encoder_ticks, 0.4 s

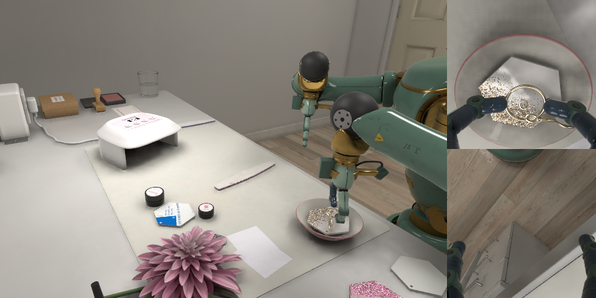R joints 96 14 -64 112 91 -115 6, 357 18 46, 0 0 -100, 0 100 0, 83, tips 0 -50 96, 0 49 97. L joints 105 95 -75 130 100 -102 -48, 302 322 31, 0 0 -100, -12 99 0, 24, tips 0 20 84, 0 -15 85. Torso joints 130. Camera 380 802 350, 21 -89 -41, -97 -24 2
3138,2210,1319,3321,3079,737,2113,83,0,-50,96,0,49,97,3245,3132,1192,3523,3182,892,1506,24,0,20,84,0,-15,85,130

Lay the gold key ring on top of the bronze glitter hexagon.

3138,2210,1319,3321,3079,737,2113,83,0,-49,96,0,49,97,3224,3139,1175,3531,3159,923,1502,10,0,16,82,0,-9,83,130
